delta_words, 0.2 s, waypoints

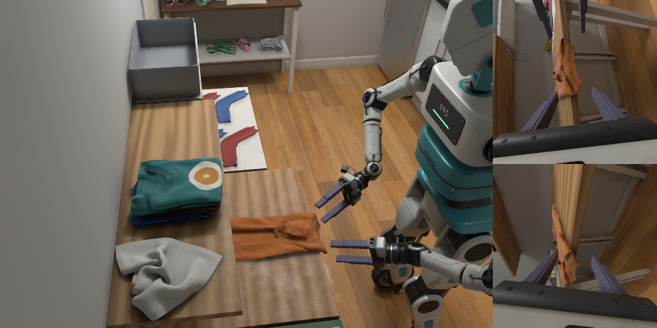R 283 1245 1148, -78 31 -54, 33 94 5, 81. L 312 1245 967, -91 31 29, 34 94 5, 81. Base. Camera 2006, 0 66 75, 100 0 0

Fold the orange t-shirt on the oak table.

R left 11 down 1 near 6 tipright 1 L left 13 away 2 tipaway 0 B500500500
